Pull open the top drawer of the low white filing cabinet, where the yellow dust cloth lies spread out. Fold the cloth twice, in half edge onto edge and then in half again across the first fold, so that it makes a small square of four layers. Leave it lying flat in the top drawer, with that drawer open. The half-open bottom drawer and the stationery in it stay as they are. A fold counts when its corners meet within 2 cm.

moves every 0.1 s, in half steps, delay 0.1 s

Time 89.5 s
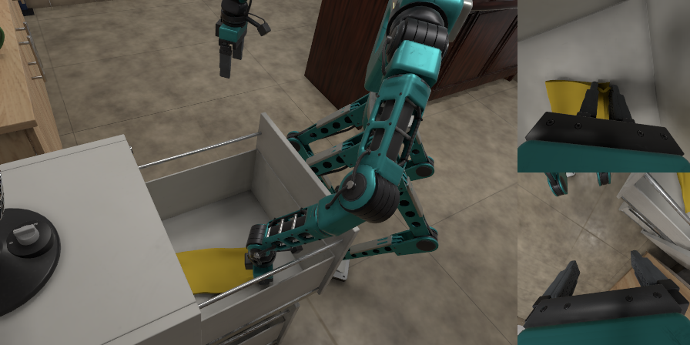C548 R497648480500600500471500404094e544581535 L529738364515599505502505400021e562624350

L502504505
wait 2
L502504501500500500506
L501504498500500500511
L502504496
L502504494498500499514
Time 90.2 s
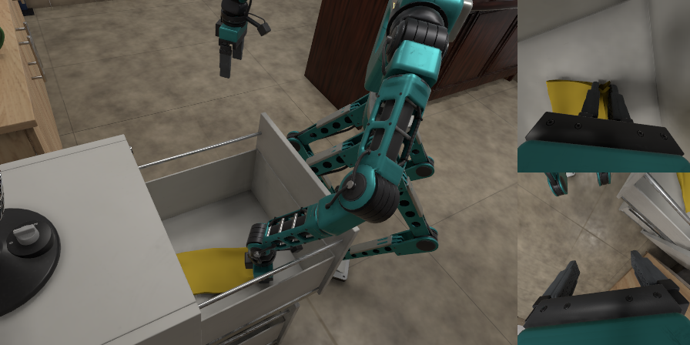C548 R497648480500600500471500404094e544581535 L529738364515599506502505400033e562624350

L502504494
hold
L502504496496500498500
L502504496492500499500
L503502497489500500500
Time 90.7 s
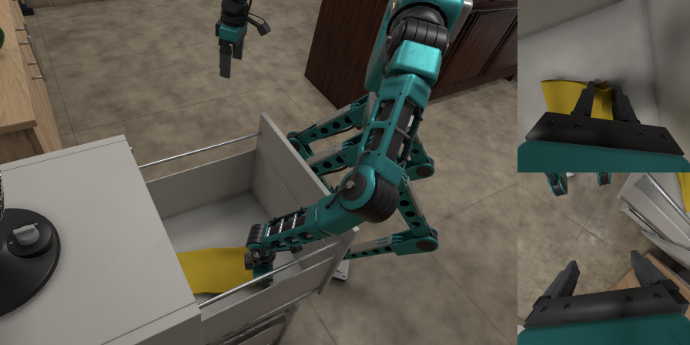C548 R497648480500600500471500404094e544581535 L529738364515599502502502400034e561624350

L503502497485502500500
L503502497485502500500
L503502499486500498495
L502504501490500498500
L503504503496500500494
